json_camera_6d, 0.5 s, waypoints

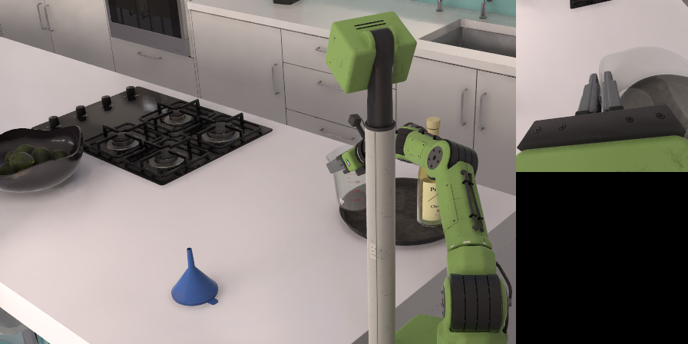R 200 -16 2123, -53 24 82, 71 -40 58, 10. Camera 1150, -8 -89 -45
{"arm": {"position": [0.200, -0.016, 2.123], "rotation": [-0.463, -0.885, -0.036, 0.713, -0.397, 0.578], "gripper": 0.010}}

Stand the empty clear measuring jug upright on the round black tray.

{"arm": {"position": [0.250, 0.002, 2.176], "rotation": [-0.378, -0.925, 0.030, 0.846, -0.332, 0.417], "gripper": 0.000}}
